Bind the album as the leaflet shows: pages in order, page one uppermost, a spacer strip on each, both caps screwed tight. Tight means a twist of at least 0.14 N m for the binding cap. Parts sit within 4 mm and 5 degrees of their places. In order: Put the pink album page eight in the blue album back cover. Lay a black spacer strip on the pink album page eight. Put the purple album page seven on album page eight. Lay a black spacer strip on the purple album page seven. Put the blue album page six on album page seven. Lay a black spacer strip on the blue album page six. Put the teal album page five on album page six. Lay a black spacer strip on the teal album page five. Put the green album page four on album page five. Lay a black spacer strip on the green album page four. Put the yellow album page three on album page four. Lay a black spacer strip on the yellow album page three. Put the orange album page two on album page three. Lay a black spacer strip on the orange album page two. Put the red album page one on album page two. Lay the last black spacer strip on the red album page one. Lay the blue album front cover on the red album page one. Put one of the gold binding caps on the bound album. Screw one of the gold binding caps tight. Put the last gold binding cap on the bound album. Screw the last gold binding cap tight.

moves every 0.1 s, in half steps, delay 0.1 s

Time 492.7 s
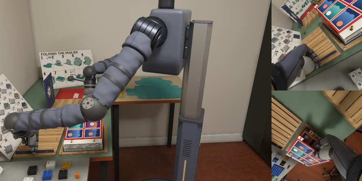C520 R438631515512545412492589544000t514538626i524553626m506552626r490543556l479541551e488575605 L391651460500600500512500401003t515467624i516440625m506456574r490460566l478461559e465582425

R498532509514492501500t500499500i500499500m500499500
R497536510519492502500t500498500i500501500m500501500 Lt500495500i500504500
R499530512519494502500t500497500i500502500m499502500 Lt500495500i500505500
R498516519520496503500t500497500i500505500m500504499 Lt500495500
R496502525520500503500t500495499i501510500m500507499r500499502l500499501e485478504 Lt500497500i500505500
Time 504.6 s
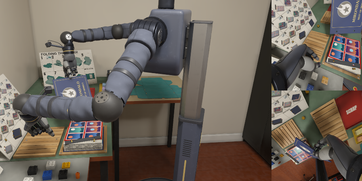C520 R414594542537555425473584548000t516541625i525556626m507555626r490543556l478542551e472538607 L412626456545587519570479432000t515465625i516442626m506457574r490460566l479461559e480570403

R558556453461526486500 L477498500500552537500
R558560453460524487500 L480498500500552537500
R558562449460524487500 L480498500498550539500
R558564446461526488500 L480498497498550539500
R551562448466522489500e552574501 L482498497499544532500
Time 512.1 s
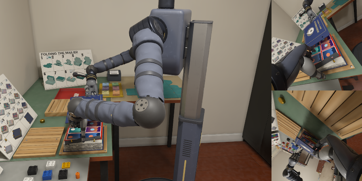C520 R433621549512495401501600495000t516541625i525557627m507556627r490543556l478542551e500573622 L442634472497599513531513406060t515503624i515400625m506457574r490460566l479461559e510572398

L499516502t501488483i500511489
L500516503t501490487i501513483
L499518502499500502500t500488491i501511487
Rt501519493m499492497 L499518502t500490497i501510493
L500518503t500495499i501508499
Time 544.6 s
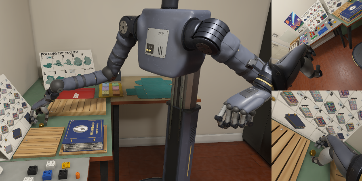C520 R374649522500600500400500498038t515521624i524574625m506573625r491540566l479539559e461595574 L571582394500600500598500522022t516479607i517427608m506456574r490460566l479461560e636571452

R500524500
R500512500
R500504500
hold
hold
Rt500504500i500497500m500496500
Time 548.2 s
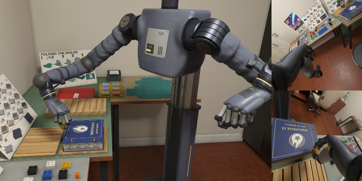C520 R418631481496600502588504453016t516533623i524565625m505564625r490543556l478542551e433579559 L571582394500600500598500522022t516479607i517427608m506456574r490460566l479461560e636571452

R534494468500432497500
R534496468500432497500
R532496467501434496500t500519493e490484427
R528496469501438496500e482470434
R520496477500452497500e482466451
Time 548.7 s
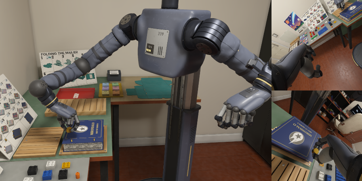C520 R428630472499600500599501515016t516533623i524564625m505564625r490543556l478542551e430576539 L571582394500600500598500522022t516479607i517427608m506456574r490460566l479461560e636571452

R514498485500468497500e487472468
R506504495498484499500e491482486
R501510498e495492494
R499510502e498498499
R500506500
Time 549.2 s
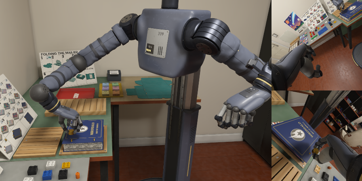C520 R430631469500600500593500536016t515533623i524564625m505564625r490543556l478542551e426570531 L571582394500600500598500522022t516479607i517427608m506456574r490460566l479461560e636571452

R500504500
R500504500
hold
R500500500
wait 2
R500506500502500497500
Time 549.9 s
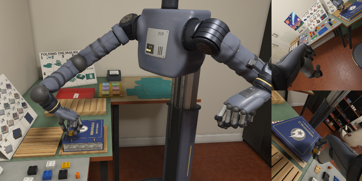C520 R430632469500600499594500535016t515533623i524564625m505564625r490543556l478542551e427571530 L571582394500600500598500522022t516479607i517427608m506456574r490460566l479461560e636571452

R497514500505500494500
R496520502503500492500
R496520502503500492500
R499518502
R500516500
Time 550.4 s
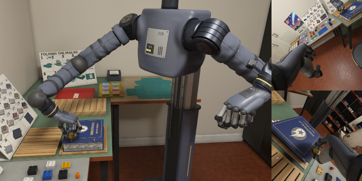C520 R429636469506600502593494535016t515533623i524564625m505564625r490543556l478542551e428572527 L571582394500600500598500522022t516479607i517427608m506456574r490460566l479461560e636571452

R498512499t500518494m501489495
R497508500
R500504497
R502502497
R504502501
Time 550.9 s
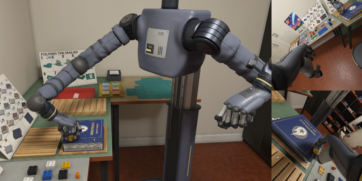C520 R429639469506600503593493535017t515532624i524564625m507564625r490543556l478542551e429572526 L571582394500600500598500522022t516479607i517427608m506456574r490460566l479461560e636571452

R504502505i498492497m499490495
R499502504
R495502504m500490496
R497502500t502520493i498491498m500489496
R498502499t503521492i498490497m500488495
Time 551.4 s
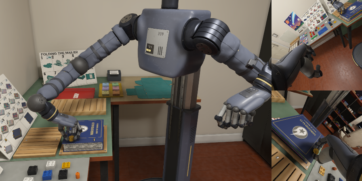C520 R429639470506600503593494535017t514532624i523564624m506564625r490543556l478542551e429573526 L571582394500600500598500522022t516479607i517427608m506456574r490460566l479461560e636571452

R498504499
hold
Rt503520493
hold
hold
R499502502501516498500t503518494i498490497m500488495
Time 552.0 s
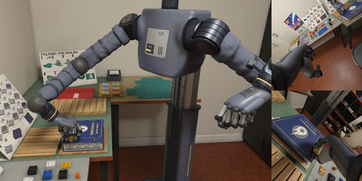C520 R429640469506600503593494535017t514533623i523565625m506565625r490543556l478542551e429573526 L572582394500600500598500522022t516479607i517427608m506456574r490460566l479461560e636571452

R499502502501536498500t503517494m500489495
R500502503500556500500t503516494i499491497
R500502503499574502500
R502502504500590500500t503516495m500490496e504516598
R502502504498602499500i498492498
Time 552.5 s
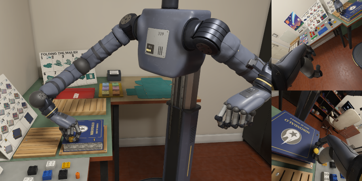C520 R429640469506600500599494487017t515532623i524564625m506564625r490543556l478542551e429576536 L571582394500600500598500521022t516479607i517427608m506456574r490460566l479461560e636571452

R502502504498602499500
R502502504500596500500t502516495m499491496
R503502502498586499500
R503502502498576499500
R502502501500566500500
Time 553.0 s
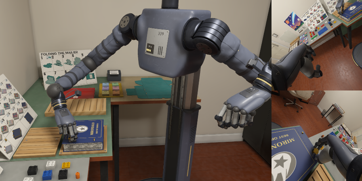C520 R430640470504600495553493415017t515532623i523565625m506564625r490543556l478542551e434579563 L572582394500600500598500522022t516479607i517427608m506456574r490460566l479461560e636571452

R503502500500558500500
R503502500497550500500
R503502500497546500500
R503502500500548500500
R503502500500550500500
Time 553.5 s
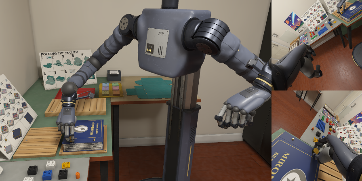C520 R430640470501600493505493400017t515532623i523565625m506564624r490543556l478542551e440580574 L571582394500600500598500522022t516479607i517427608m506456574r490460566l479461560e636571452

R504502498500556500500
R504502498500564500500
R502502497500576500500
R504502495502588501500
R504502495502600501500
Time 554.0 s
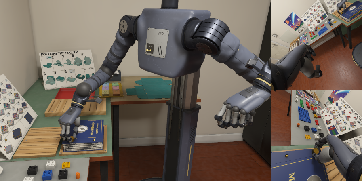C520 R430640470497600493446493416017t515532624i523564625m506564624r490543556l478542551e457593574 L571581394500600500598500522022t516479607i517427608m506456574r490460566l479461560e636571452

R502502494502608501500e621564401
R502504494503612500500e569538394
R501502496503606500500e505514404
R501502496502566501500e483502440
R500502497502524501500
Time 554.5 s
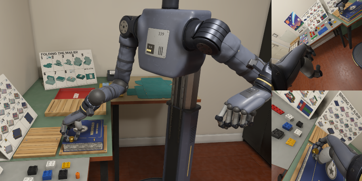C520 R431640469493600499400493497017t514532624i523564625m506564624r490543556l478542551e479606551 L572582394500600500598500522022t516479607i517427608m506456574r490460566l479461560e636571452

hold
hold
R501502498501496498500t503512496i499494498m500493497
R500502500500494500500t501504499i500498499m500498499
R500502500500492500500t500499500i500501500m500501500
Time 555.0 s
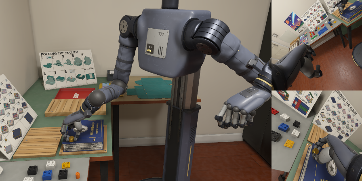C520 R431640469493600499400493500017t515532624i523564625m506564624r490543556l478542551e477606548 L572582394500600500598500522022t516479607i517427608m506456574r490460566l479461560e636571452

R501502498501486498500t500498500i500502500m500502500
R498500499504460495500t499497500i500503500m500503500
R496496502503432492500t500496500i500504500m500504500e442476567
R496496505503412492500t500493500i500505500m500506500r500500503l501498504
R498496503503400492500m501504501r500499503l500499503
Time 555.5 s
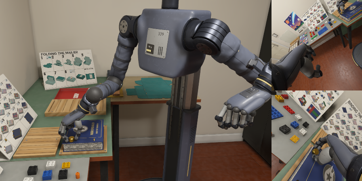C520 R430640469497600500408497462027t514527624i523569625m506568625r490543556l478542551e471603556 L572582393500600500598500522022t516479607i517427608m506456574r490460566l479461560e636571452

R496496502501398496500r500498507l501498506
R497498500500402497500t501498501r500499503l500499503
R497498500498412499500m500501500r500500502l500500503
R497498500498422499500i500501501r500500502l500500502
R497498500498430499500
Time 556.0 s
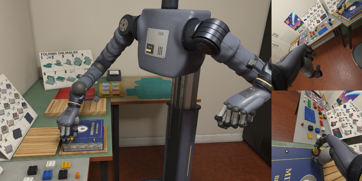C520 R430639470499600500472500404035t515521625i523572625m506572625r490541562l478540557e446587572 L571582394500600500598500522022t516479607i517427608m506456574r490460566l479461560e636571452

R497500500498438499500l501500502
R498500499498442499500r500500502
R500500500500442497500l500500501
R500500500501440498500
R498500499500438500500r500499501
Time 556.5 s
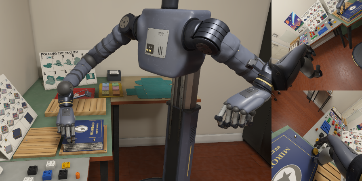C520 R430640470500600500530500405036t515521625i523573626m506573625r490541565l478540559e434576569 L571582394500600500598500522022t516479607i517427608m506456574r490460566l479461560e636571452

R498500499500432500500
R498500499500426500500
R500500497500418500500
R500498497500410500500
R501498498500402500500
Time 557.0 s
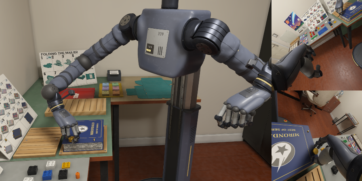C520 R430640469500600499585500447036t515521625i523573626m506573625r490540566l478539559e429575555 L571582394500600500598500522022t516479607i517427608m506456574r490460566l479461560e636571452

R501498498500398500500
R498500499502394501500
R498500499502398501500
R500498500502436501500
R500500500503476502500
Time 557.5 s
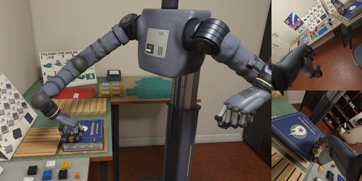C520 R430639469501600499593499536036t515521625i523573626m506573625r490540566l478539559e427572530 L571582394500600500598500522022t516479607i517427608m506456574r490460566l479461560e636571452

R499502502502496501500
R499500502
Rt500505500i500494500m500496500
R500500500502502501500t500506500m500489500
R500502500500506500500t500506500i500493500
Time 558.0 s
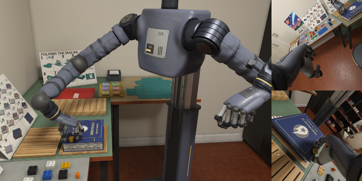C520 R430639469501600500592500540031t515524625i523569626m506570625r490540566l478539559e428571528 L571582394500600500598500522022t516479607i517427608m506456574r490460566l479461560e636571452

R500502500500508500500t500505500i500493500m500494500
R500500500500508500500t500505500m500500499
R498500499500508500500t500503499i500497499m500497499
R497500500500516500500t501510497i499495498m500493498r500501498l501500498e495496514
R499500502499540502500t501511496i499494497m499492497r500500497
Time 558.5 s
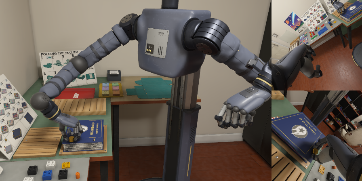C520 R430639469501600500595499532020t515529625i524564626m507564626r490540566l478539559e428572529 L571582394500600500598500522022t516479607i517427608m506456574r490460566l479461560e636571452

R499500502499568502500t501513496i499493498m499491497r500500497l501501497
R499500502500590500500t501515495i499491497m499490496r500500497
R499498502500602500500t501514496i499493498m500491497r500500497l500500498
R499498502500604500500t501516495i498492497m500491496r500500497l500500498e509508599
R499500502497598500500t502517494i498491497m500490496r500500497l500500498
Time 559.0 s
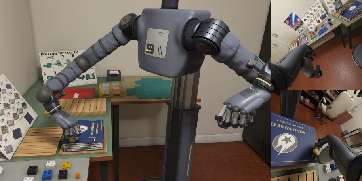C520 R430640469500600501591500459018t515530624i524563625m506563625r490540561l479540555e428574546 L571582394500600500598500522022t516479607i517427608m506456574r490460566l479461560e636571452

R497498500497588500500l500501498
R497498500500580500500r500501497l500501498
R499498502500570500500l500501498
R499498502499562502500
R500498500499558502500r499501499l500501499
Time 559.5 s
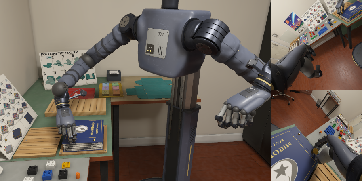C520 R430640470500600500537500407017t516531624i524563625m506563625r491541557l478541552e432575565 L571582394500600500598500522022t516479607i517427608m506456574r490460566l479461560e636571452

R500498500499554502500
R500498500500554500500t500511497i499494499m500493498r499501499l500500499
R502500501500556500500r500502499
R502500501500560500500i499494498
R502500501502568501500m499493497
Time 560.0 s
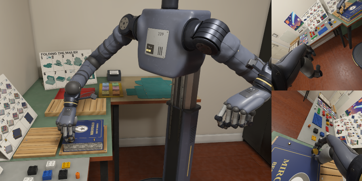C520 R430640470500600499485499401018t515530624i524563626m507563626r490543556l478542551e438579572 L571582394500600500598500521022t516479607i517427608m506456574r490460566l479461560e636571452

R500500500502580501500t501514496m499492497
R500500500500590500500t502516495i499493498m499491496
R501500498500602500500t502518494i498492497m500490496
R501500498503612500500
R501498498503616500500e590558393
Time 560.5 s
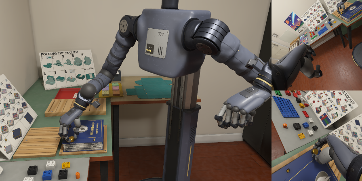C520 R430640470500600499416500445017t515530624i524562625m506562625r490543556l478542551e458596566 L571581394500600500598500522022t516479607i517427608m506456574r490460566l479461560e636571452

R501498498502610501500i499492498
R502498497502568501500
R504498498503524500500
hold
Rt502515496i498494498m500492497
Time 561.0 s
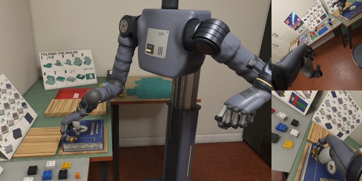C520 R430640470500600500400500507017t515530624i524562625m506562625r490543556l478542551e474605546 L571582394500600500598500521022t516479607i517427608m506456574r490460566l479461560e636571452

R501498498t502512497i498495499m500494498
hold
Ri499495498
Rt502513496i499494498m500493497
Rt502512497i499495498
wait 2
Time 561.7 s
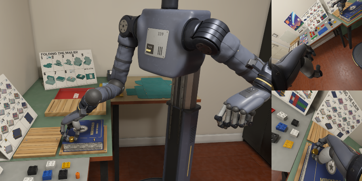C520 R430640469500600500400500506018t515530624i524563625m506563625r490543556l478542551e474605546 L571582394500600500598500522022t516479607i517427608m506456574r490460566l479461560e636571452

R501498498500498500500t501506498i500497499m500496498
R501498498500494500500t500500499i500499500m500499500
R501498498500492500500t500498500i500501500m500501500
R502498501500486500500t500498500i500503500m500503500
R502498501500462500500t500497500i500504500m500504500e472488544
R499498502500432500500t500494500i500508500m500508500r500499502l500499501
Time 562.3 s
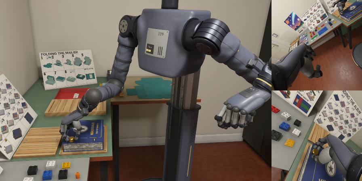C520 R431639469500600501400500495023t515527624i524565625m507566626r490543556l478542551e473605548 L571582394500600500598500522022t516479607i517427608m506456574r490460566l479461560e636571452

R498500503500408500500r500496504l501497503
R499502502498394499500r500499505l500499504
R499500502498394499500r500499503l501499503e404430578
R499498502498400499500r500501504l501500505
R497498500498410499500r500500504
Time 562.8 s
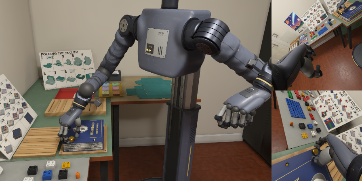C520 R430640470499600501442500419036t515521624i524572625m507573626r490541561l478540555e454593568 L571582394500600500598500522022t516479607i517427608m506456574r490460566l479461560e636571452

R496498502498420499500l500500504
R496498502498430499500r500500502
R496498502500438497500
R497500500500442497500r500499501
R497500500498442499500r500499501
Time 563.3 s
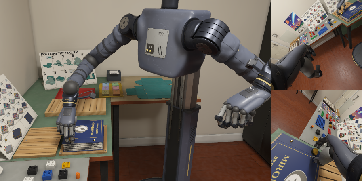C520 R430639470499600500507500400036t515521624i524572625m507573626r490541565l478539560e435577571 L571582394500600500598500522022t516479607i517427608m506456574r490460566l479461560e636571452

R498498499498440499500
R500498497500438500500
R500500497500434500500
R498500499500426500500
R500500500500416500500
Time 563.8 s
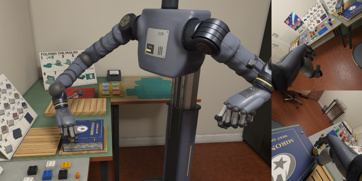C520 R430639469500600500562500422036t515521624i524572625m507573626r490540566l478539560e429573563 L571582394500600500598500522022t516479607i517427608m506456574r490460566l479461560e636571452

R500500497500410500500
R500500497502402501500
R501500498502396501500
R500500500502392501500
R498500499502396501500
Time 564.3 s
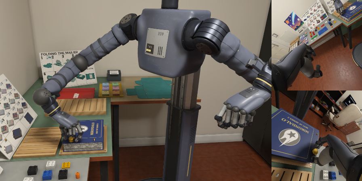C520 R430639469500600499600500501036t515521624i524572625m507573626r490540566l478539560e426572540 L571582394500600500598500522022t516479607i517427608m506456574r490460566l479461560e636571452

R498500499503434500500
R499500502
hold
hold
hold
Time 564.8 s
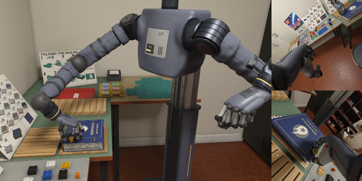C520 R430639469501600500592499540036t515521624i524572625m507573626r490540566l478539560e427570527 L571582394500600500598500522022t516479607i517427608m506456574r490460566l479461560e636571452

hold
hold
R500502500
hold
hold
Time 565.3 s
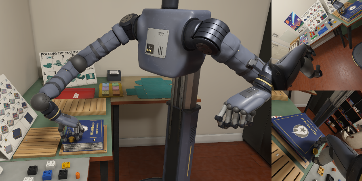C520 R430640469501600500592499540036t515521624i524572625m507573626r490540566l478539560e427570527 L572582394500600500598500522022t516479607i517427608m506456574r490460566l479461560e636571452

hold
R500500500499502502500t500503500i500496500m500495499
R500500500499504502500t500511500i500489500m500488499
R499500502500506500500t500504500i500498500m500497500
R499500502500508500500i500498500m500499500
R499500502500510500500t500503500i500499500m500496500
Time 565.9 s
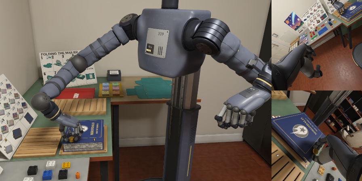C520 R430640469500600500593500537022t515528624i524566626m507565625r490540566l478539560e427570528 L571582394500600500598500522022t516479607i517427608m506456574r490460566l479461560e636571452

R500500500500516500500t500503500i500499500m500495500
R500500500500540500500t500504500i500501500m500498500
R500500500500566500500t500501500i500498500m500498499e495506556
R500500503500586500500t501508498i499494499m499495498r500500499l500500499
R499500502498596499500t502515496i499491498m499492497r500500497l501500497
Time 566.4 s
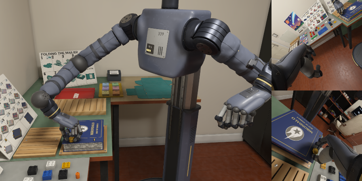C520 R430640469500600500600500506021t514529624i524566625m507564626r490540566l478539560e426572535 L572582394500600500598500522022t516479607i517427608m506456574r490460566l479461560e636571452

R499500502498596499500t503519494i498491497m499490496
R500498503500592500500r500500497l501501497
R499498502499584502500t503518494i498490497m500490496r500500497l501500498e510496577
R499498502497576500500l500500498
R500498500497566500500r500500497l500500498
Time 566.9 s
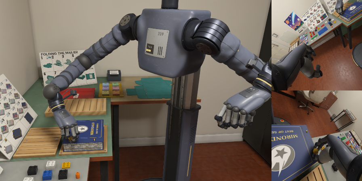C520 R430640469500600501570501428017t515531624i524564625m506562625r490540562l479540556e429574558 L571582394500600500598500521022t516479607i517427608m506456574r490460566l479461560e636571452

R502498501500560500500l500500498
R502498501500554500500t502515495i499491497m500492497r500501497l500501498
R502498501500550500500t502513496i499492498m500493498l500501498
R502498501499548502500t502515495m500492497l500501498
R502498501499548502500t502513496m500493497r499501499
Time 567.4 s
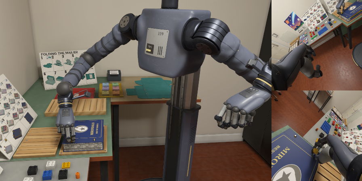C520 R430640470500600500521500402017t514531624i525563625m506562625r490541558l479541553e432574569 L571582394500600500598500522022t516479607i517427608m506456574r490460566l479461560e636571452

R502498501500550500500t502515496m500492497l500501499
R503500500501554498500t503517495i498490497r500501499
R503500500503560500500m500491496r500501499
R503498500502566501500i498491497
R503498500502578501500t503516495i498492497m500492497r500501499
